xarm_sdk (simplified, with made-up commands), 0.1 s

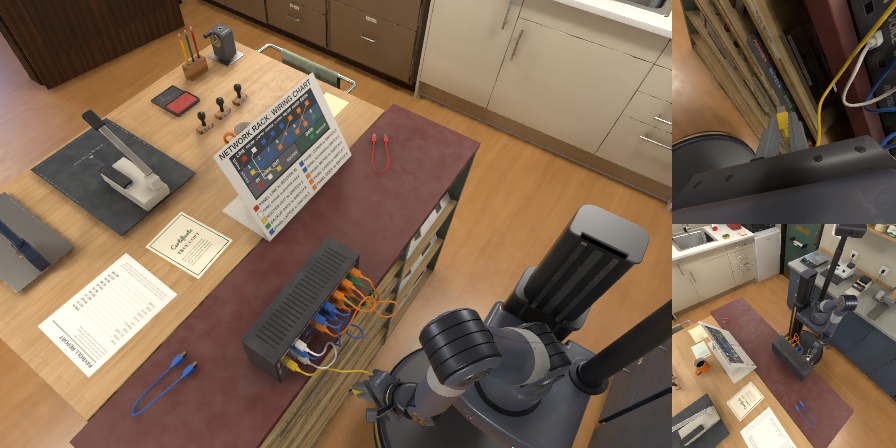R 266 -282 836, 6 -66 -75, -21 -74 64, 15. Base. Camera 567 -151 2005, -47 -33 -82, -57 82 0
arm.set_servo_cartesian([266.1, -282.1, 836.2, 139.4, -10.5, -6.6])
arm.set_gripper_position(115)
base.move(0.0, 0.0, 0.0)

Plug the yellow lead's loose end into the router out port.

arm.set_servo_cartesian([265.8, -283.9, 848.8, 139.4, -17.0, -12.9])
arm.set_gripper_position(0)
base.move(-0.1, 0.1, 0.0)
